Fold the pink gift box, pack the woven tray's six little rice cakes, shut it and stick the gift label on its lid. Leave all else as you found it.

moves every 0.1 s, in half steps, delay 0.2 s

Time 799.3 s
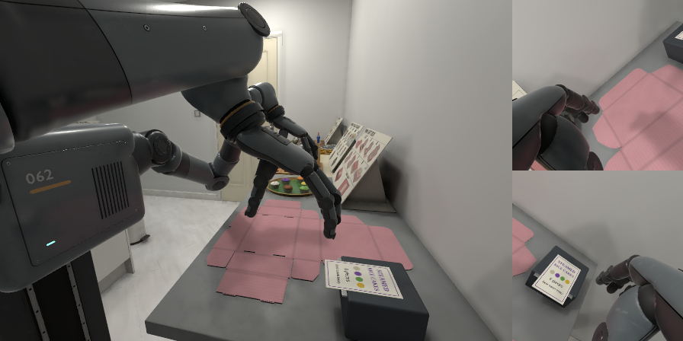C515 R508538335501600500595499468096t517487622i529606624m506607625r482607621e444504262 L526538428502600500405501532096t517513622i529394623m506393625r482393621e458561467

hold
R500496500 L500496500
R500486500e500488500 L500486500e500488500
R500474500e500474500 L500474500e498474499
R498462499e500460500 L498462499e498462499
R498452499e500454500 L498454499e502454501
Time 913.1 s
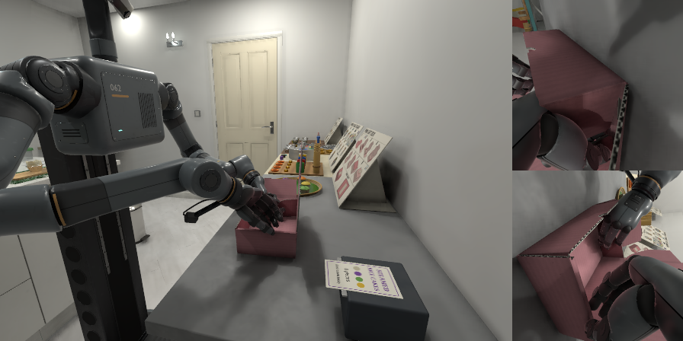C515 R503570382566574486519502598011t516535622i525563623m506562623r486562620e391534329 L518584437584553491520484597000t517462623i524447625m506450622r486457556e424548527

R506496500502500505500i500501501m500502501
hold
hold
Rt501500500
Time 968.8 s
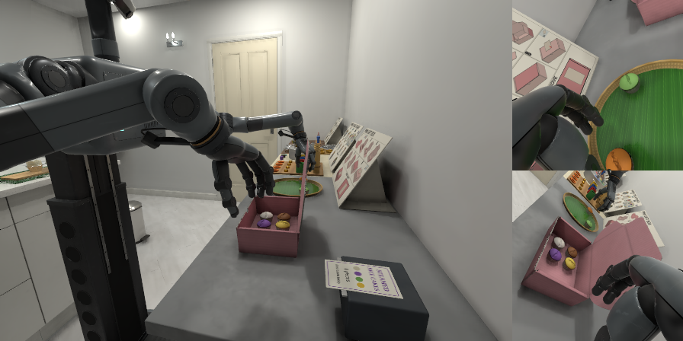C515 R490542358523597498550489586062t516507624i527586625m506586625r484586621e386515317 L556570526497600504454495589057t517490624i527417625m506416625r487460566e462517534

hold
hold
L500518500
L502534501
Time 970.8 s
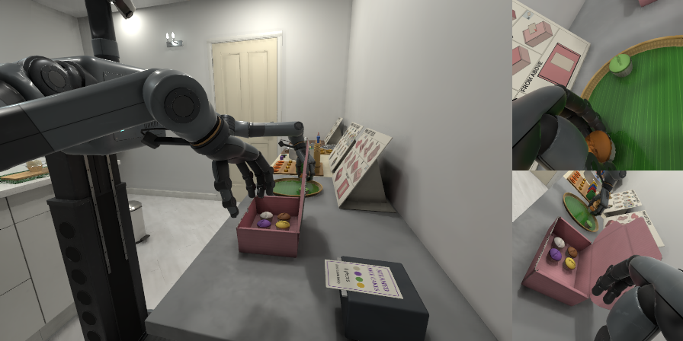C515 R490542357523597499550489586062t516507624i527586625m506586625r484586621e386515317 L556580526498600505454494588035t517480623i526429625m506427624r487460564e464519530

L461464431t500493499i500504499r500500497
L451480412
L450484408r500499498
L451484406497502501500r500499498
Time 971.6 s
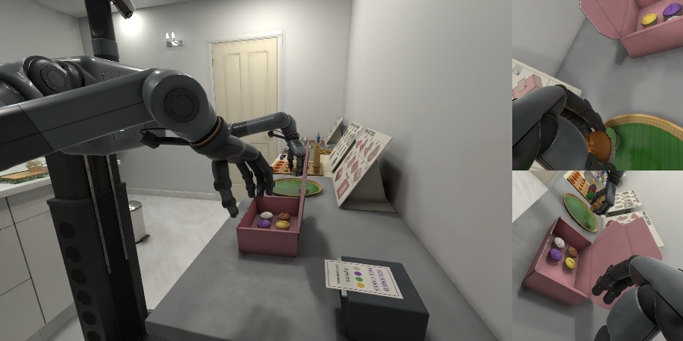C515 R490542357523597499550489586062t516507624i527586625m506586625r484586621e386515317 L540566496498600505454494589035t517481623i526430624m506428625r487459558e449526539

L449486405500502500500
L450488403
L452492404
L456494403
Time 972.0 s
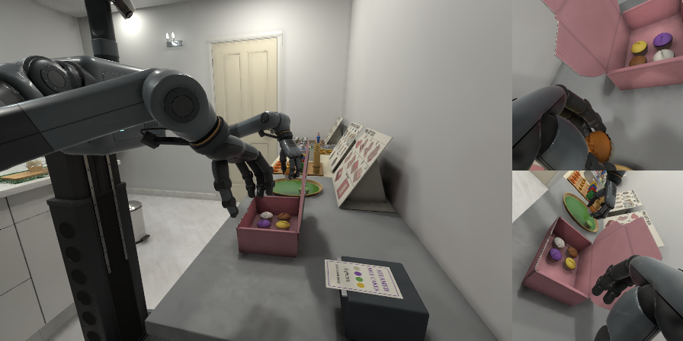C515 R490542357523597499550489586062t516507624i527586625m506586625r484586621e386515317 L530563475499600506455494589035t517481623i526430624m506428625r487458557e446530537

L459496402
L459496402497502501500
L460498405
L463500404500502500500
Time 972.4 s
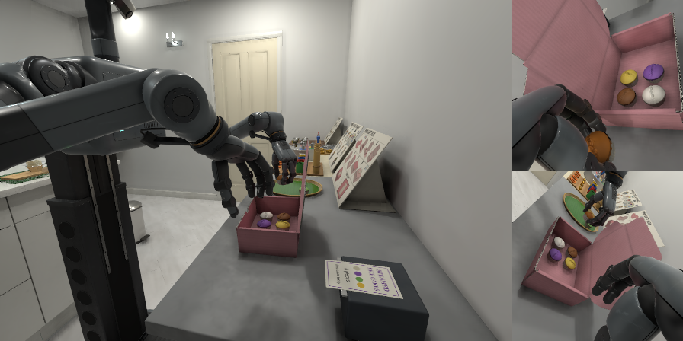C515 R490542357523597498550489586062t516507624i527586625m506586625r484586621e386515317 L520562454498600505455494589035t517481623i526430624m506428625r487458557e448534532

L461500401
L459502400
L458502400
L459500400
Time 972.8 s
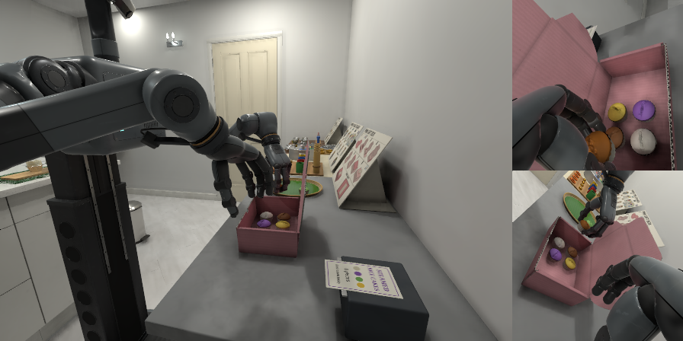C515 R490542357523597498550489586062t516507624i527586625m506586625r484586621e386515317 L512561433498600505456494590035t517481623i526430624m506428625r487458557e453537522

L463500404
L465502409498502499500
L468506418
L477516445
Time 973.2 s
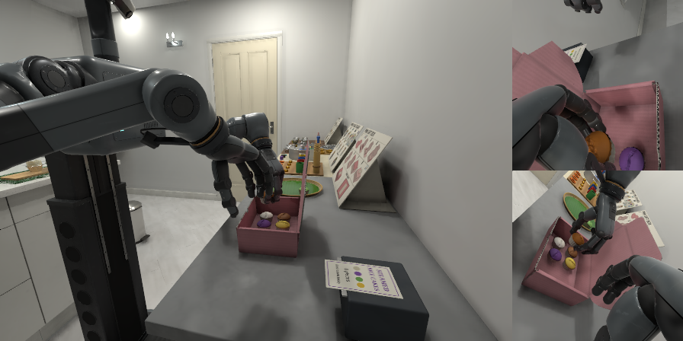C515 R490542357523597498550489586062t516507624i527586625m506586625r484586621e386515317 L504562412498600506456494590035t517481623i526430624m506428625r487458557e457540508

L488522474
L494516494
hold
hold
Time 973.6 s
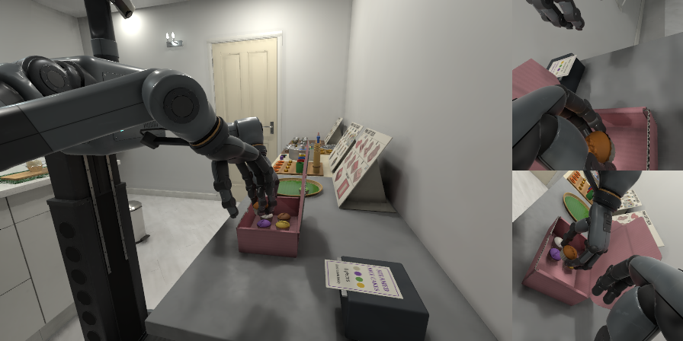C515 R490542357523597499550489586062t516507624i527586625m506586625r484586621e386515317 L499565402498600505457495590035t517481623i526430624m506428625r487458557e458541500

hold
L501518498
L501536498
L500552500
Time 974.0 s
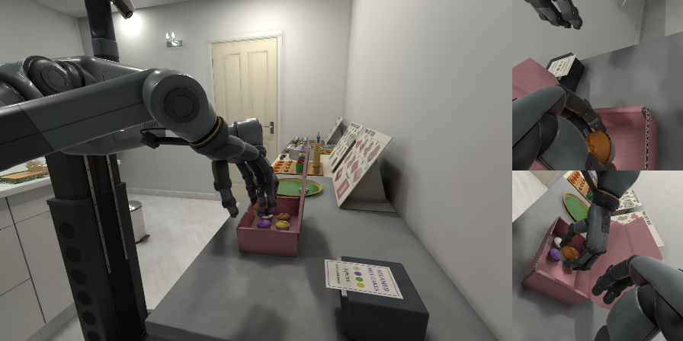C515 R490542357523597499550489586062t516507624i527586625m506586625r484586621e386515317 L499566402498600505457495590035t517481623i526430624m506428625r487458557e457542500

L500558500
L500558500
L500552500
L500538500
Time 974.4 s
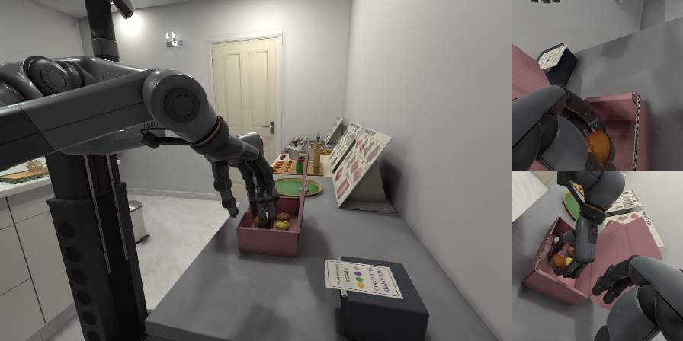C515 R490542357523597499550489586062t516507624i527586625m506586625r484586621e386515317 L499577402498600505457495590035t517481623i526430624m506428625r487458557e455543500

L500526500t500494500i500502500m500503500r500499500
L500516500t500498500i500501500m500501500r500499500
Lt500501500i500499500m500499500r500501500
Lt500501500r500501500
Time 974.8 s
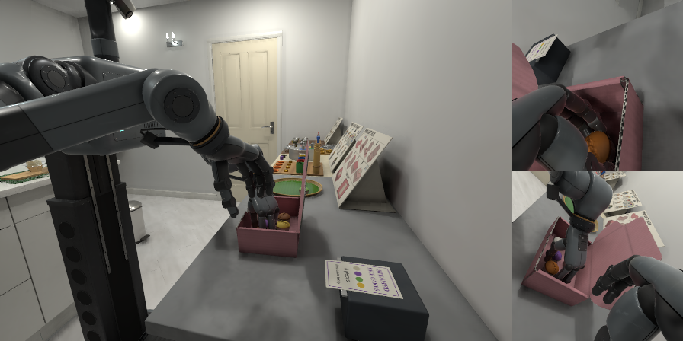C515 R490542357523597499550489586062t516507624i527586625m506586625r484586621e386515317 L500585401498600505457495590036t516481623i526430625m506427625r486457557e453545500

L500502500502500501500t500502500i500498500m500498500
Lt500502500i500497500m500497500
Lt500505500i501493500m500494500r500500502
Lt500503500i501493500r500501505
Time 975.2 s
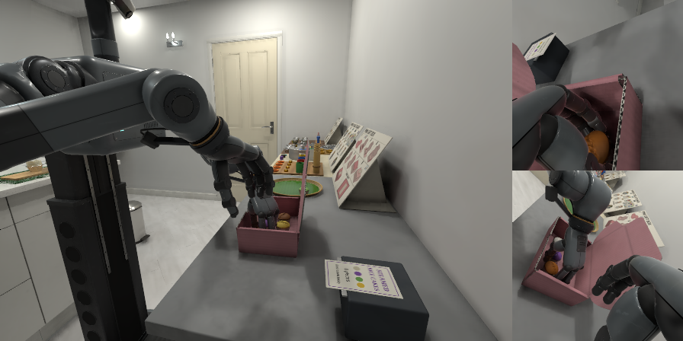C515 R490542357523597499550489586062t516507624i527586625m506586625r484586621e386515317 L499585401498600506457494590039t516483624i526429625m506426625r487458557e452545500

Lr500501505
L500496500r500501506
L500484500r500501505
L499468502
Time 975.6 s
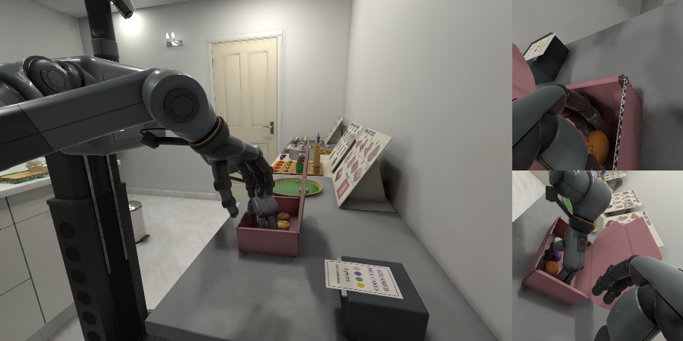C515 R490542357523597499550489586062t516507624i527586625m506586625r484586621e386515317 L499585401498600506457494590049t516486623i526421625m506420625r487459562e453545500

L501452503r500500502
L501438503
L504422508501498498500
L506416519499494497500t501501500i500499500
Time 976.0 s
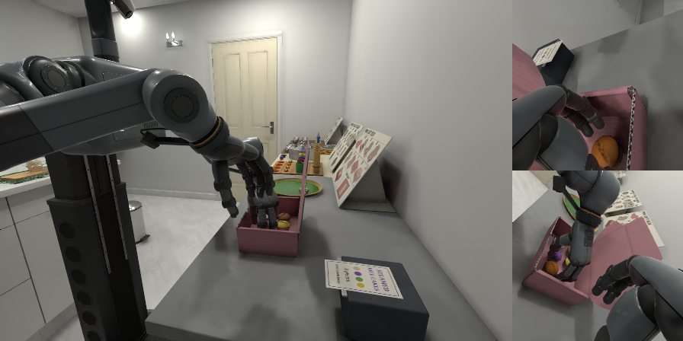C515 R490542357523597499550489586062t516507624i527586625m506586625r484586621e386515317 L500577402498600505457494590049t516486623i526421625m506420625r487460566e454544500

L517438553500484494500
L528470587500474489500t500502500i500498500m500499500
L537492603500468487500t500501500
L539500603501468485500t500502500i500498500m500498500
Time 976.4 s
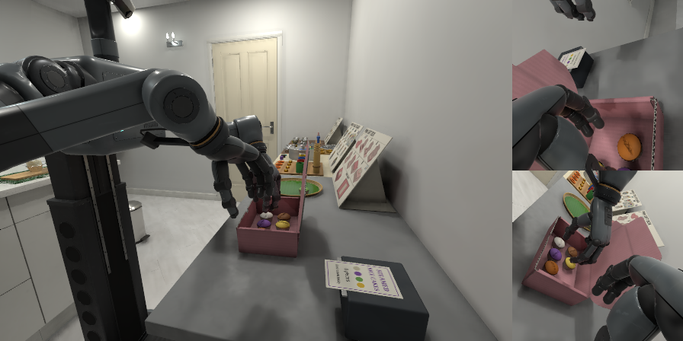C515 R490542357523597499550489586062t516507624i527586625m506586625r484586621e386515317 L502563409502600505449496586050t517487623i527420625m506420625r487460566e456542503

L538504601501468485500t500501500
L538502601501468485500t500502500i500498500m500498500
L540500602501468485500
L540500602501468485500
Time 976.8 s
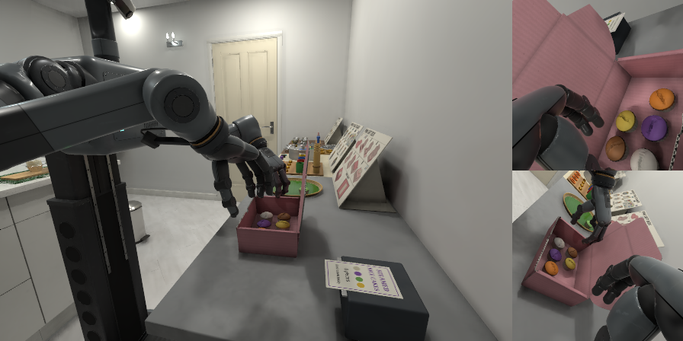C515 R490542358523597499550489586062t516507624i527586625m506586625r484586621e386515317 L511563432511599506430503571053t517488624i527418625m506418625r487460566e448543518

L541502600503466486500t500501500i500499500
L541504593502466488500t500501500m500499500
L544506584502464490500
L547506576503462492500
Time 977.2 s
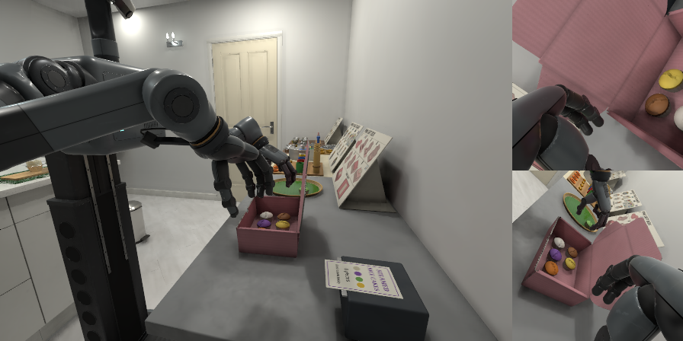C515 R490542358523597499550489586062t516507624i527586625m506586625r484586621e386515317 L519563453519598510415511552056t517490624i527417625m506417625r487460566e438542528

L550506567501462496500
L551506559501462496500
L551506553501464498500
L552506551503464499500
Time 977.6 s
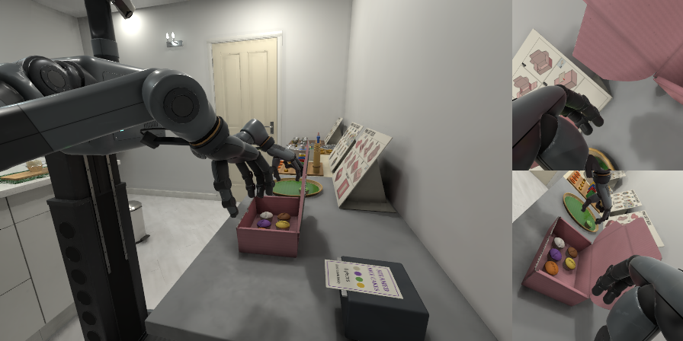C515 R490542357523597499550489586062t516507624i527586625m506586625r484586621e386515317 L530564469519597516405515527057t517490624i527417625m506416625r487460566e435543530

L553506549501462498500
L553508549501462498500e532496477
L551512548500462500500e533494478
L545516546502466501500
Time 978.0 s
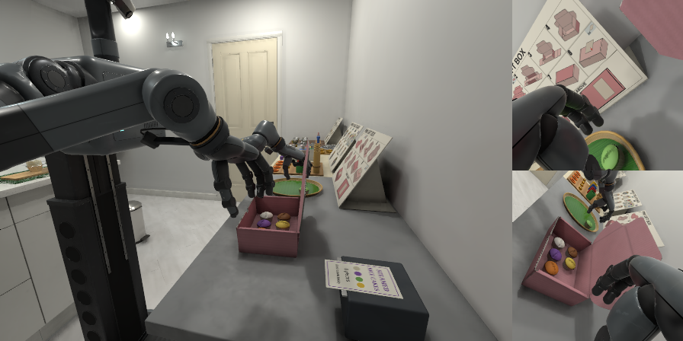C515 R490542357523597499550489586062t516507624i527586625m506586625r484586621e386515317 L540565480515597521401515500057t517490624i527417625m506416625r487460566e440544525

L530524530503476499500
L512530513501488498500
L502522505
hold
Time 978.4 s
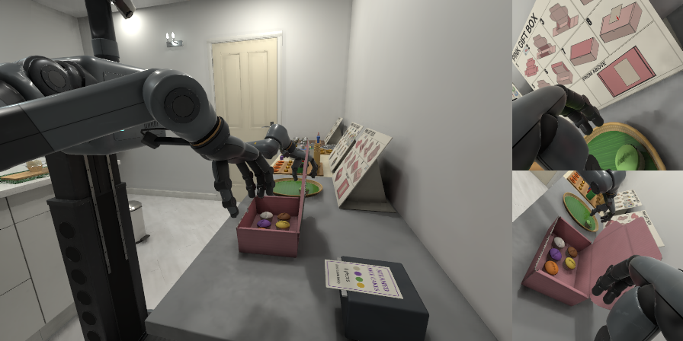C515 R490542357523597498550489586062t516507624i527586625m506586625r484586621e386515317 L548570488510597524403515479057t517490624i527417625m506416625r487460566e446543520

hold
hold
L501514498500496500500
L501530498500492500500
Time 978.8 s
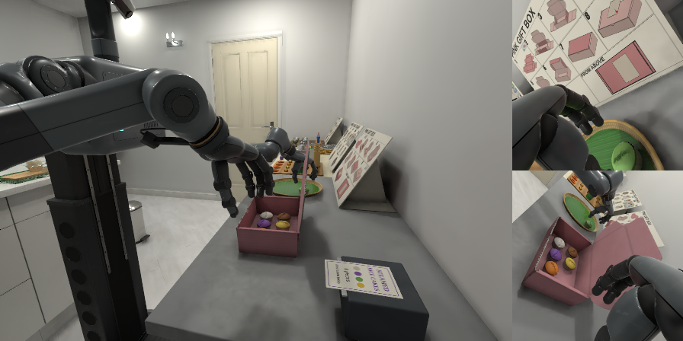C515 R490542357523597499550489586062t516507624i527586625m506586625r484586621e386515317 L548572489510596524404515478057t517490624i527417625m506416625r487460566e445543520

L502544501500490500500
L501552503500490500500
L501544503500492500500
L500530500t500497500i500503500m500503500
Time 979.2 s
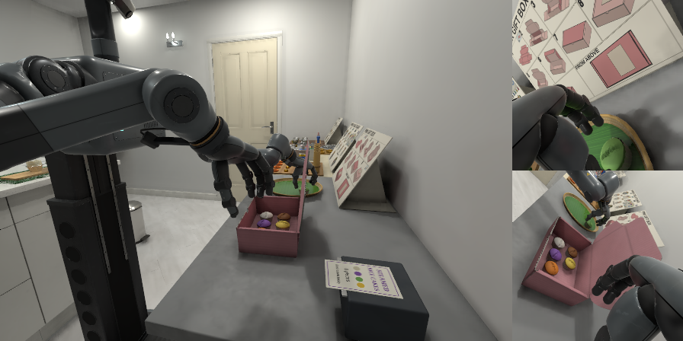C515 R490542357523597499550489586062t516507624i527586625m506586625r484586621e386515317 L549579489508596525405515473057t517490624i527417625m506416625r487460566e445544518

L500516500t500491500i499509500m500509500
L497508501t500488500i499512500m500512500
Lt500489500i499512500m500513500
Lt500490500i500505500m500506500
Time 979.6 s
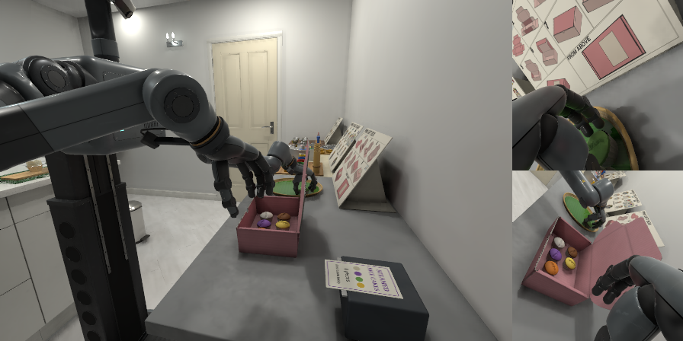C515 R490542357523597499550489586062t516507624i527586625m506586625r484586621e386515317 L549585489508597525406515470046t517485624i526422625m506422625r487460566e445546516

Lt500501500i500501500m500502499
Lt501497499i500501499m500503498
L500498500t501493498i500504499m500505498r500500497
L500482500i500503500
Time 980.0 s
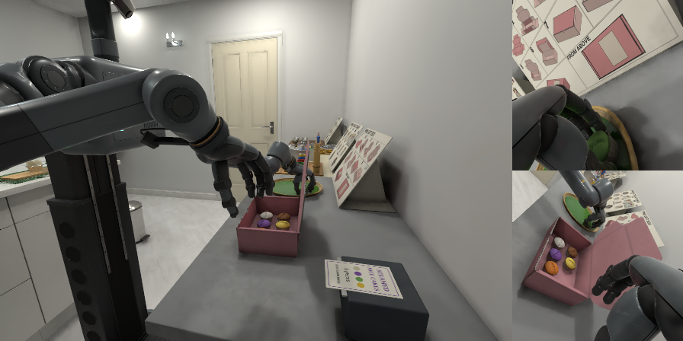C515 R490542357523597499550489586062t516507624i527586625m506586625r484586621e386515317 L549585489508597525406515470037t516481624i526429625m506427625r487460566e444546516

L501460498t500492499i500503500m500505499r500500497
L496438494500504500500r500500497
L487428489500510500500r500500497e504490518
L473442475500522500500r500500497e492492527
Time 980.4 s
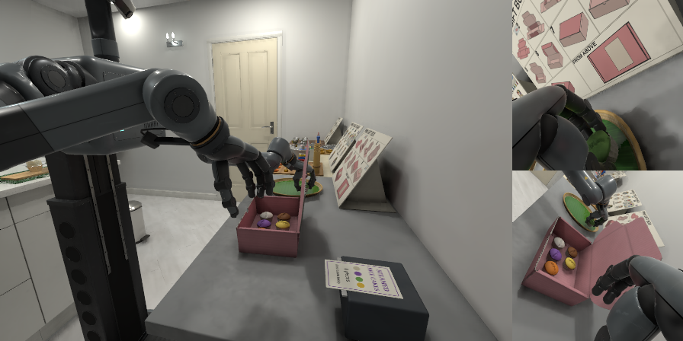C515 R490542357523597499550489586062t516507624i527586625m506586625r484586621e386515317 L549579489508597525406515471035t517481623i526430625m506428625r487460563e445545516

L456462463500532500500
L448476456500538500500r500499497
L449482454500538500500
L449484452499538502500
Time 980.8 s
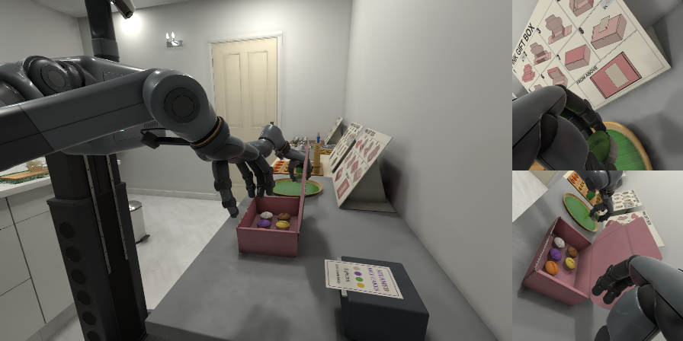C515 R490542357523597499550489586062t516507624i527586625m506586625r484586621e386515317 L542568483513596523402516488035t517481623i526430625m506428625r487460560e443544521

L449484452499538502500r500499499
L453484449500538500500
L456486444500538500500
L459486436499538502500
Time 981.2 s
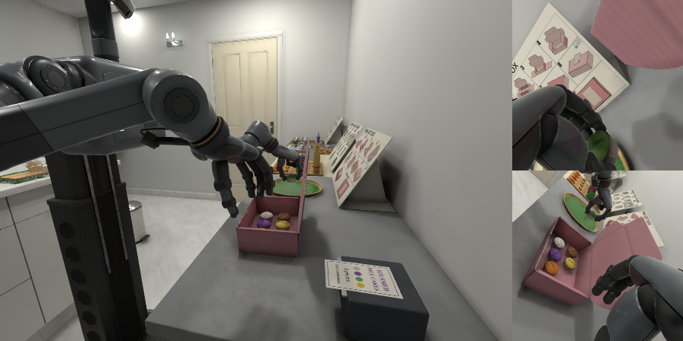C515 R490542357523597499550489586062t516507624i527586625m506586625r484586621e386515317 L531565472519596519403515517035t517481623i526430625m506428625r487458557e436544527

L463488427499538502500e511492506
L469490414500538500500
L473496403500538500500
L476498396499538502500
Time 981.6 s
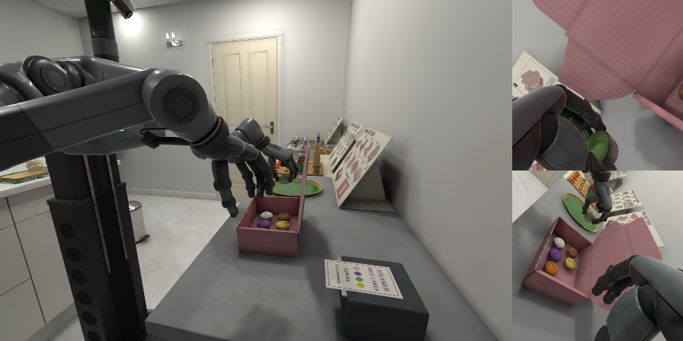C515 R490542357523597499550489586062t516507624i527586625m506586625r484586621e386515317 L523562458523596513411515544035t517481623i526430625m506428625r487458557e436543529

L480502391497536501500
L481502389498536499500
L480502391500536500500
L481502389500534500500
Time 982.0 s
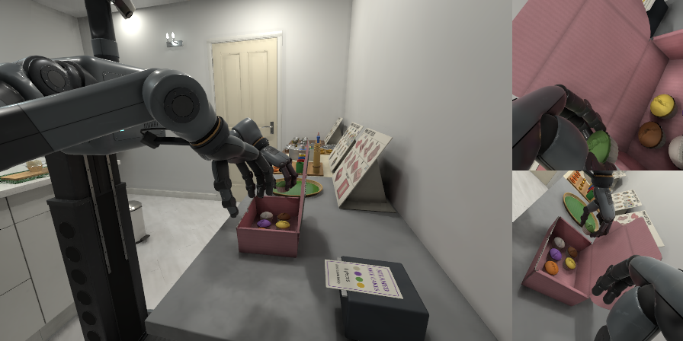C515 R490542357523597498550489586062t516507624i527586625m506586625r484586621e386515317 L519562435525596506426515566035t517481623i526430625m506428625r487458557e443543522

L482502389497534501500
L485500395497534501500
L486502408498530499500
L491512437498520499500
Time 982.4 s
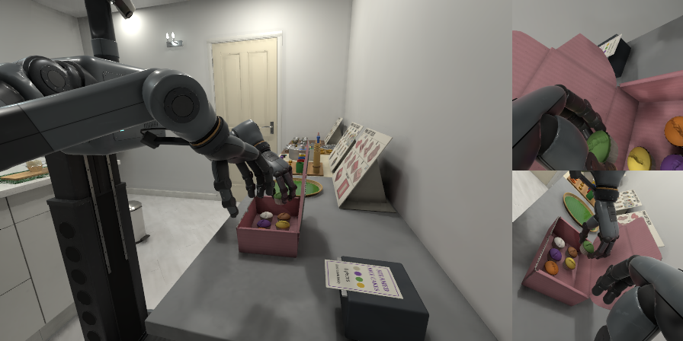C515 R490542357523597498550489586062t516507624i527586625m506586625r484586621e386515317 L515562411526597500446515583035t517481623i526430625m506428625r487458557e452543510

L495522466498512499500
L498518489
hold
L499500502
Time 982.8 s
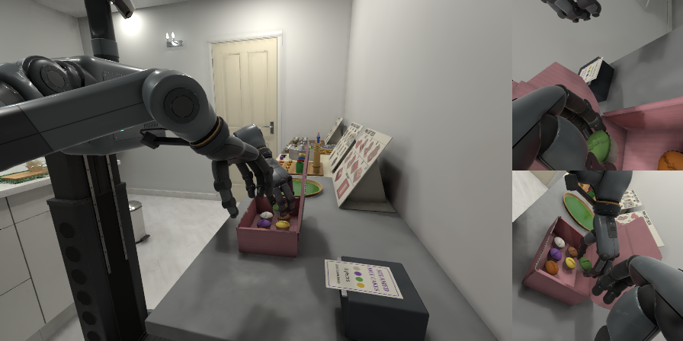C515 R490542357523597499550489586062t516507624i527586625m506586625r484586621e386515317 L513565398526596496458515589035t517481623i526430625m506428625r487458557e457541502

hold
L500502500
L499516502
L499534502
L500550500
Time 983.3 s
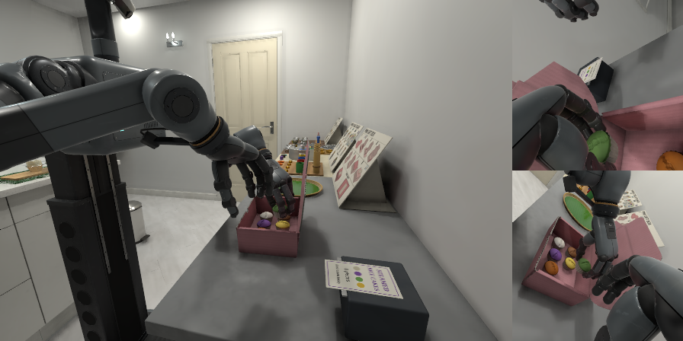C515 R490542357523597499550489586062t516507624i527586625m506586625r484586621e386515317 L513566399526596496458516589035t517481623i526430625m506428625r487458557e457542502

L500560500
L500558500
L500550500
L498540499
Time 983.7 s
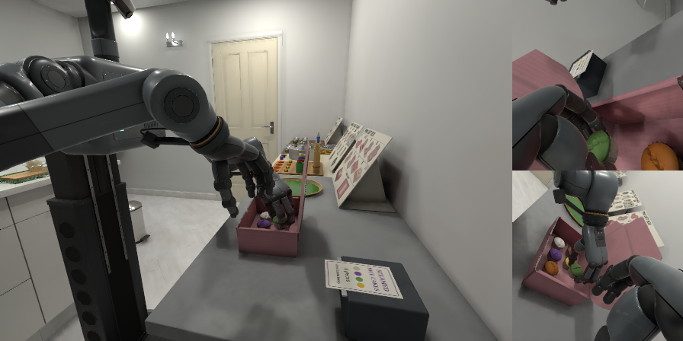C515 R490542357523597499550489586062t516507624i527586625m506586625r484586621e386515317 L513576399526596496458515589035t517481623i526430625m506428625r487458557e454544502

L497528501t500494499m500503499r500499499
L499514502t500498500i500501500m500501500r500499500
L501506503t500501500i500499500m500499500r500501500
Lt500501500i500498500m500499500r500501501
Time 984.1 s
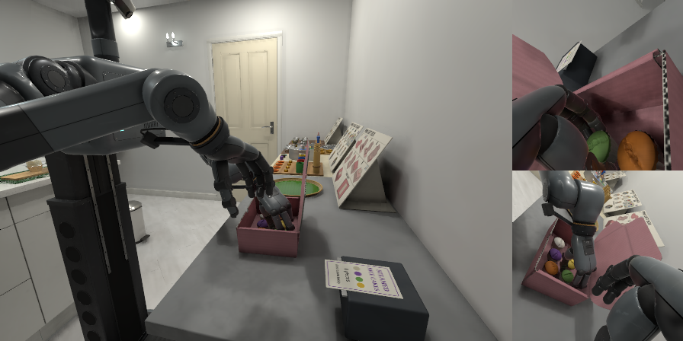C515 R490542357523597499550489586062t516507624i527586625m506586625r484586621e386515317 L513584399526596496458516589035t517481623i526430625m506428625r486458557e451546501

Lt500502500i500498500m500498500
Lt500503500i500498500m500498500
L500502500t500507500i501493500m500494500r500500501
Lt500508500r500501505
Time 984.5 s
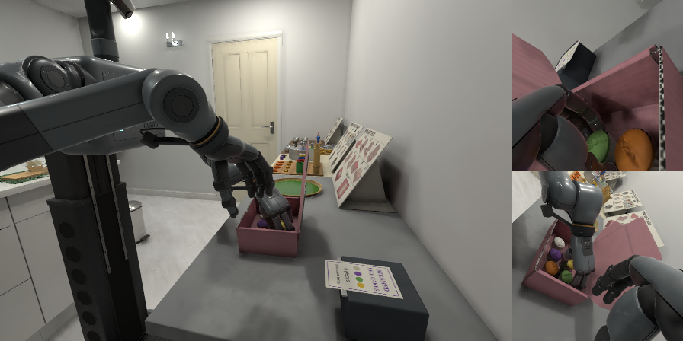C515 R489542357523597499550489586062t516507624i527586625m506586625r484586621e386515317 L513585399526596496458516589038t517481623i526428625m506426625r487458557e451546501

Lt500509500r500502506
L499500502r500501506
R507496505501494498500 L499488502t501506501r500500504
R514492509501486496500i500501500m500501500 L500472500r500500503
